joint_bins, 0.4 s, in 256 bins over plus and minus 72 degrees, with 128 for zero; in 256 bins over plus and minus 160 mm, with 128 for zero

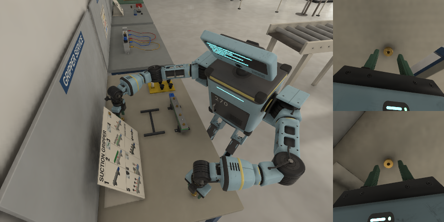R joints 98 50 -75 55 -100 89 -123, 587 -499 39, 0 0 -100, -80 -61 0, 52. L joints 110 27 -97 76 91 -82 49, 582 170 41, 0 0 -100, 0 100 0, 52. Torso joints 449. Base. Camera 885 292 877, -48 -52 -70, -74 67 1

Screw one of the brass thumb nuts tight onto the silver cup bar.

125 127 128 127 128 124 127 120 125 127 127 127 126 131 128 120 128 128 128 128
